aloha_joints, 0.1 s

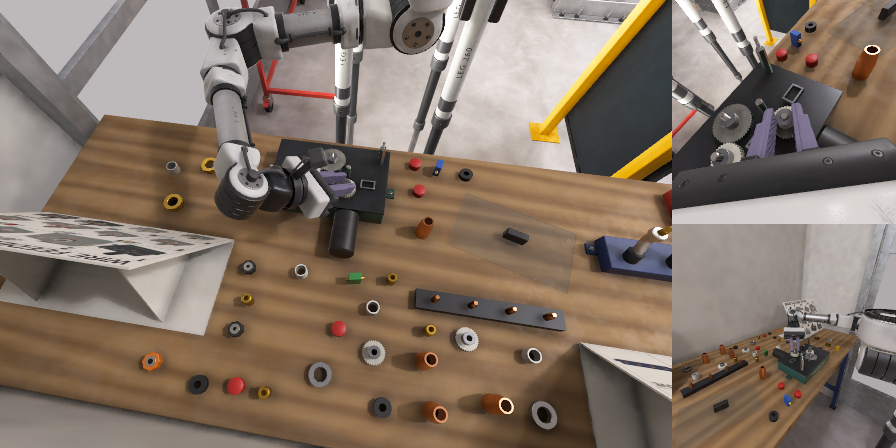R joints 79 87 -90 103 -38 105 -100, 563 -92 87, -55 62 -56, 74 67 1, 20. Torso joints 587. Base. Camera 911 -53 609, -44 -7 -90, -16 99 0
[1.377, 1.526, -1.575, 1.804, -0.661, 1.827, -1.749, 0.18, 0.587, 0.000, 0.000, 0.000]

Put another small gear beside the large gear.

[1.377, 1.517, -1.583, 1.803, -0.673, 1.824, -1.755, 0.10, 0.587, 0.000, 0.000, 0.000]
